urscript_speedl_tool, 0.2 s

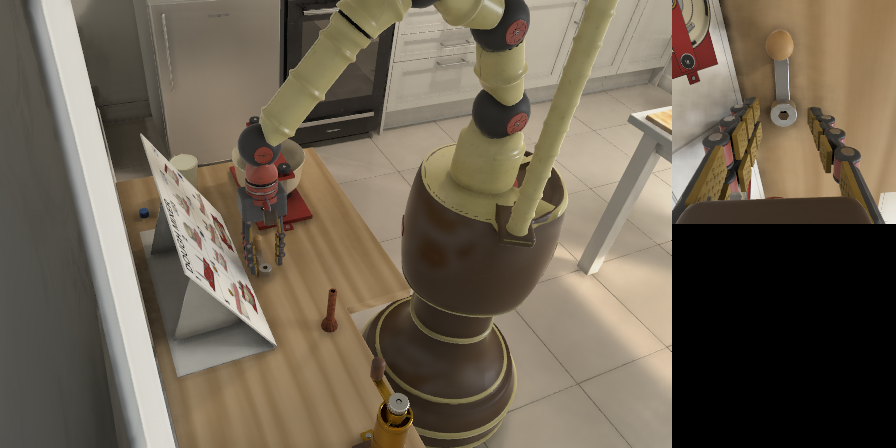R -91 872 870, 4 99 -9, 94 0 34, 48. Base. Camera 912, 5 66 75, 100 -7 0

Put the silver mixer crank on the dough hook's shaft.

speedl(in_tool([0.001, -0.001, 0.062, -0.02, 0.01, -0.01]), a=5)
rq_move(240)
set_base([0.000, 0.000, 0.00])
